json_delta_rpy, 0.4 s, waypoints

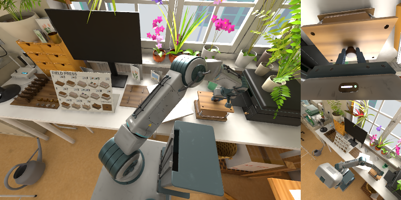R -419 -474 150, 1 -33 -94, 100 4 0, 31. Base. Head -80 53. Camera -65 76 773, 10 -60 -80, -99 -17 0

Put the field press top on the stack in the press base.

{"arm": {"position": {"x": -8.5, "y": -1.1, "z": -20.7}, "rotation": {"roll": -0.5, "pitch": 0.0, "yaw": 0.8}, "grip": 0.00}, "base": {"forward": 0.1, "left": 0.0, "turn_left": 0.0}}
